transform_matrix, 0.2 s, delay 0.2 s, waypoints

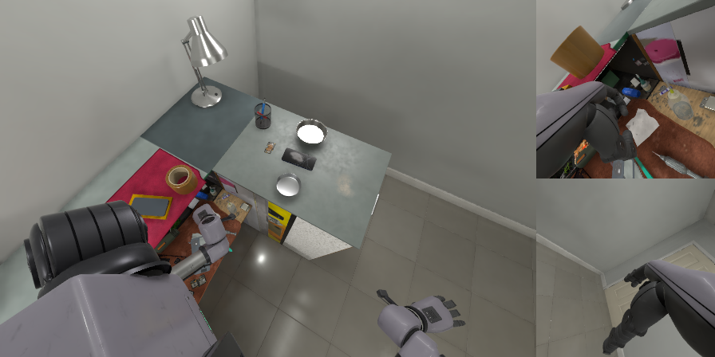R 534 -364 217, 26 -48 -84, 89 -21 40, 96, tips 15 -12 123, 26 105 124, 5 106 125, -16 106 122, -40 102 103. L 143 375 128, -7 3 -100, -3 -100 -2, 14, tips 15 -26 108, 23 -67 110, 5 -43 74, -11 -40 66, -27 -38 59. Base. Camera 199 48 967, 28 34 -90, 78 -63 0
right matrix: 0.367 0.893 0.260 0.534 0.850 -0.208 -0.484 -0.364 -0.378 0.399 -0.835 0.217; gripper: 0.096; thumb: 0.015 -0.012 0.123; index: 0.026 0.105 0.124; middle: 0.005 0.106 0.125; ring: -0.016 0.106 0.122; little: -0.040 0.102 0.103
left matrix: 0.997 -0.029 -0.065 0.143 -0.027 -0.999 0.026 0.375 -0.066 -0.024 -0.998 0.128; gripper: 0.014; thumb: 0.015 -0.026 0.108; index: 0.023 -0.067 0.110; middle: 0.005 -0.043 0.074; ring: -0.011 -0.040 0.066; little: -0.027 -0.038 0.059
base: 0.000 0.000 0.000

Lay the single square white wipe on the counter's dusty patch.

right matrix: 0.370 0.892 0.261 0.534 0.853 -0.214 -0.477 -0.365 -0.369 0.399 -0.839 0.217
left matrix: 0.990 0.144 -0.008 0.126 0.144 -0.989 0.025 0.389 -0.004 -0.026 -1.000 0.090; gripper: 0.015; thumb: 0.015 -0.025 0.108; middle: 0.005 -0.043 0.073; ring: -0.012 -0.040 0.065
